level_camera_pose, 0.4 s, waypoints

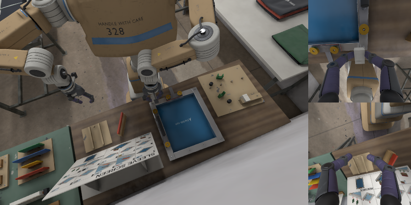R -397 675 321, 0 100 0, 100 0 3, 37, tips 0 -27 146, 0 26 146. L -53 739 357, 1 100 1, -95 1 -32, 20, tips 0 18 145, 0 -18 146. Base. Camera 836, -6 91 41, 100 7 0
R401669330500600500600500503037t500500500i500500500 L487685339501600501405501468020t500500500i500500500 B500500500

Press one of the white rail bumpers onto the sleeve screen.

R401669330500600501600500503037i500501500 L483694339500600500405500468006t500482492i500527488
